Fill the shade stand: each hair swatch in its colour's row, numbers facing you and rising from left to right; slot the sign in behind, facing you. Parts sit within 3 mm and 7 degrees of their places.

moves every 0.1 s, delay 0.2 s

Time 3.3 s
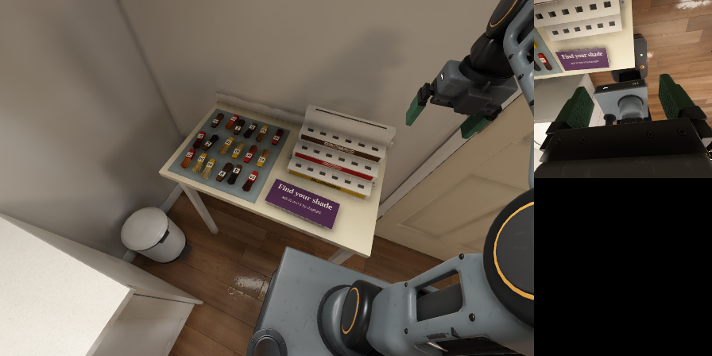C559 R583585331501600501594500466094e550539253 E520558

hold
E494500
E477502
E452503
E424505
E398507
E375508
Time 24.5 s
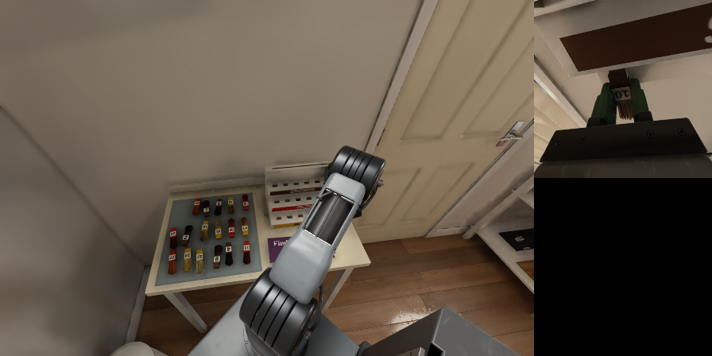C545 R562660419486499599401500486023e545586336 E452544

R500505500
R500505500
R500505500
R500504500
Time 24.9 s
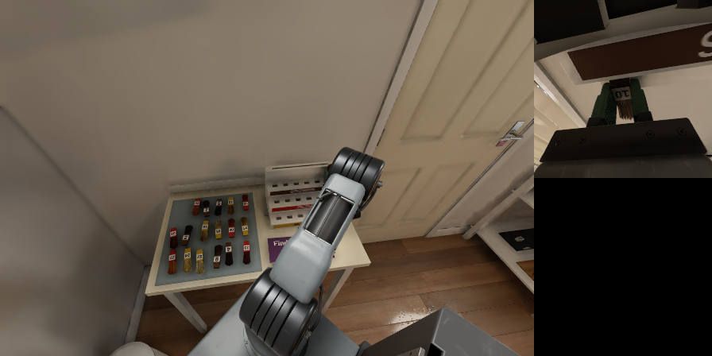C545 R562662419486500599401500486023e545588337 E452544

R500505500
R500505500
R500505500
R500505500
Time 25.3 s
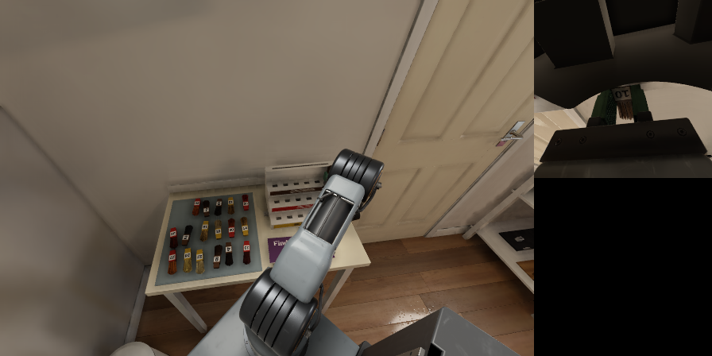C545 R562664419486500599401500486023e546589338 E452544

R500505500
R500504500500499500514
R500502500500499500509
hold
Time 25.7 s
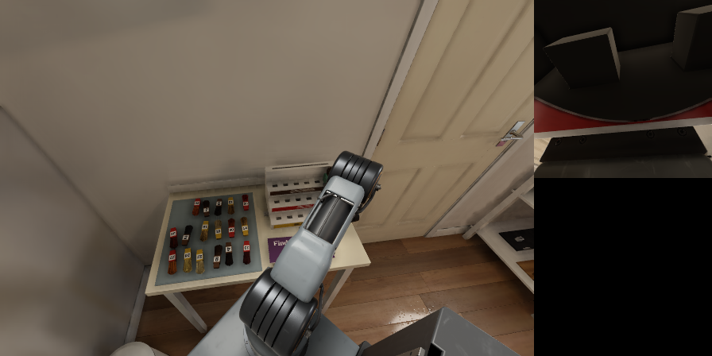C545 R562666419486500599401500486023e546591338 E452544

hold
hold
hold
hold
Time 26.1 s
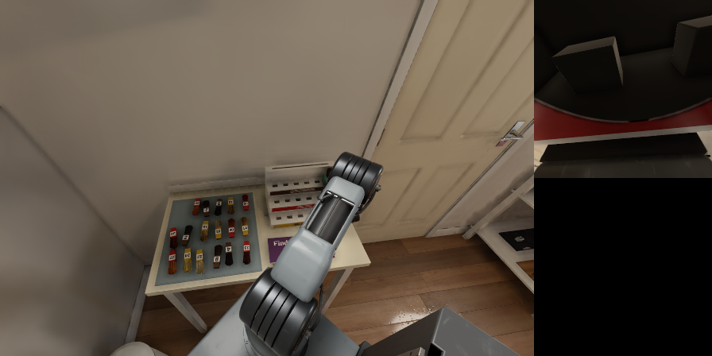C545 R562667419485500599401500485032e546591338 E452544

hold
R501500490
R500498480500499500500
R488490475500494498500
R472483476499486496500
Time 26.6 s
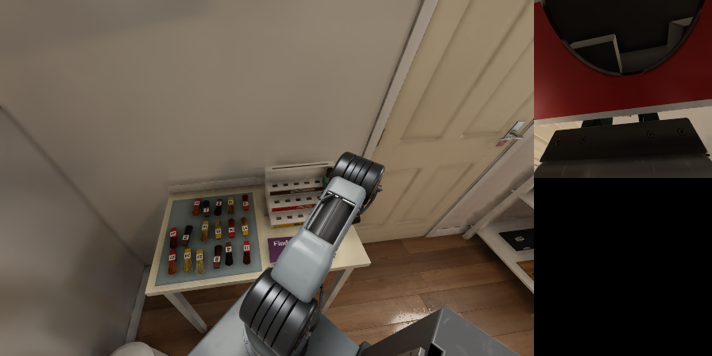C545 R562667414485501599401500485032e547590336 E452544

R453484483498478494500
R441488490498473492500
R435493492498470491500
R433496489498468491500
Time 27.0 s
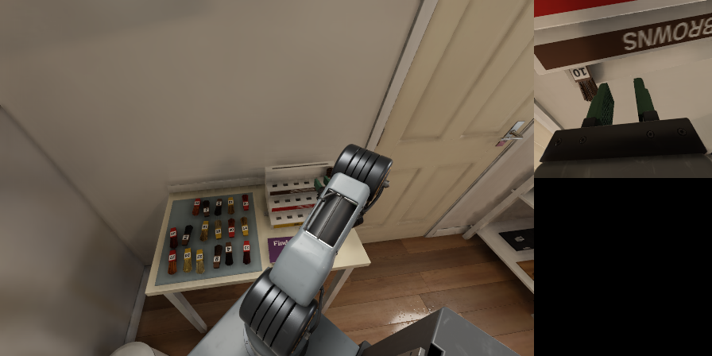C545 R544660406457505590410508457032e544581333 E452544

R434499485498467490500
R436502482499466490500
R438504477499465489500
R440506473499465488500
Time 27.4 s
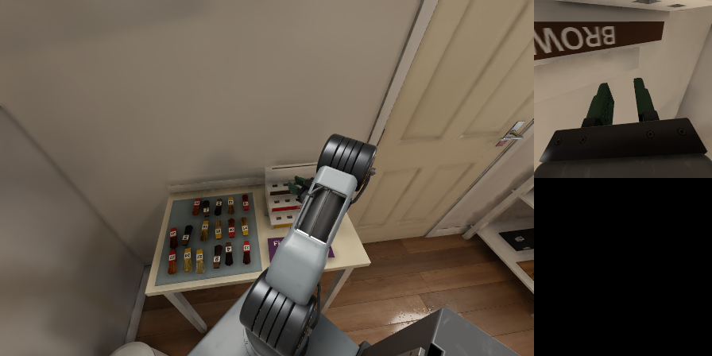C545 R515660400422517560443518420032e535577336 E452544

R444508469499464487500
R448510466499463487500
R454511464500463487500
R459512463501463487500
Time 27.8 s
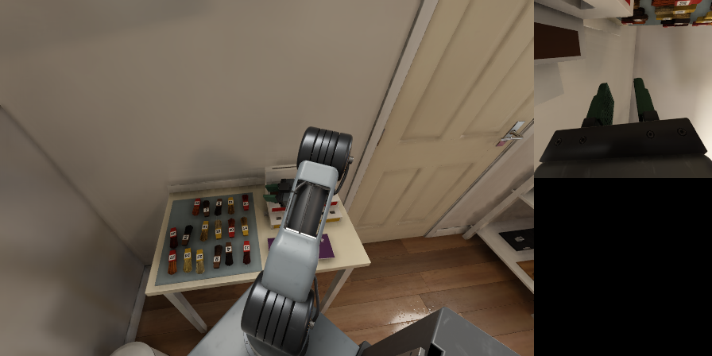C545 R490663386407534512496523403032e523574339 E452544

R463513463501463487500
R468514464502463487500
R472514466503463487500
R474514467503464488500
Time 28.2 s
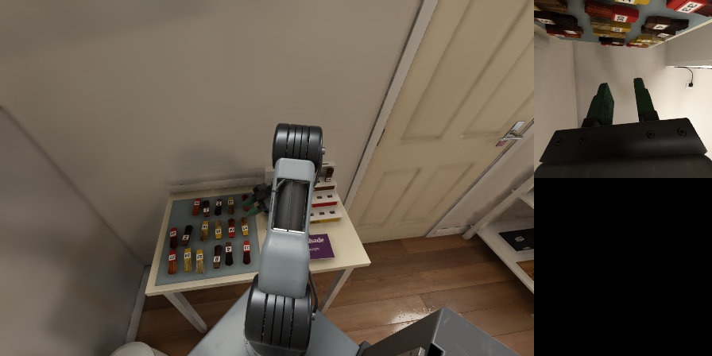C545 R474669370423552464552520417032e509573341 E452544

R475515468503464489500
R476516468504464489500
R475519468504464490500
R474522468503465492500
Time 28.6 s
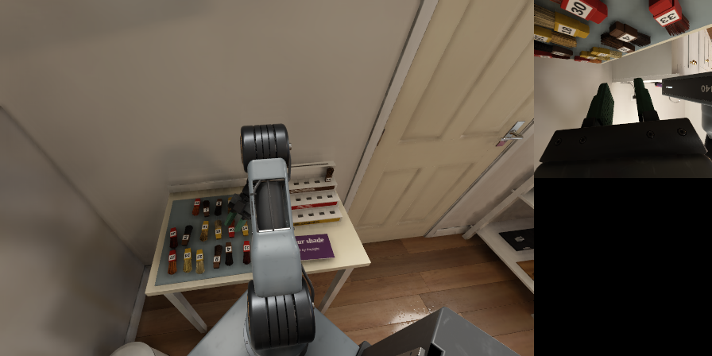C545 R463676355463566434591510459032e491574341 E452544

R477524472501472494500
R481524477501480496500
R488521485500489498500
R494516493500496499500
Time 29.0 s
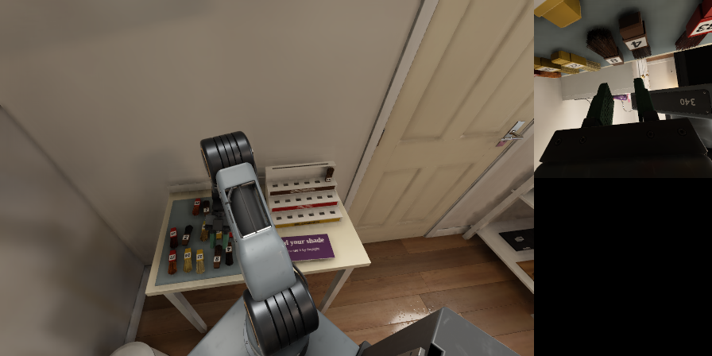C545 R453686343501570428600501502032e473580339 E452544

R498509498500499500500
hold
R500500500
hold
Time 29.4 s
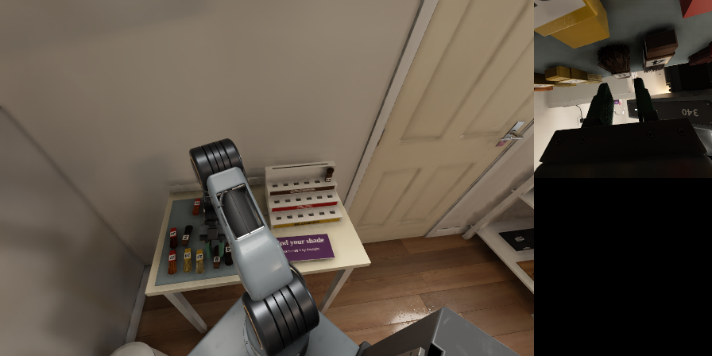C545 R451691341504569428600500506032e470583340 E452544

R501501500
R500505500
R500510500500501500500
R500510500
R500507500500501500482
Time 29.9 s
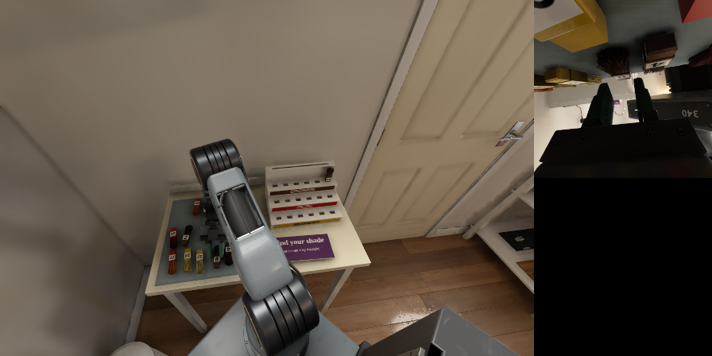C545 R451693341504569428600500506032e469585341 E452544

R500504501
hold
R500501500
hold
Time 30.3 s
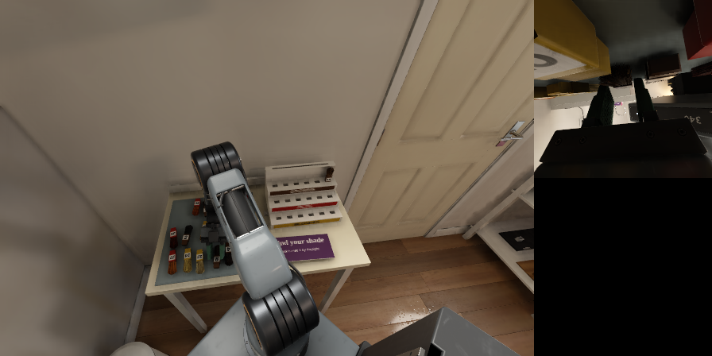C545 R451695341503569428600500504032e469587342 E452544

hold
hold
hold
hold
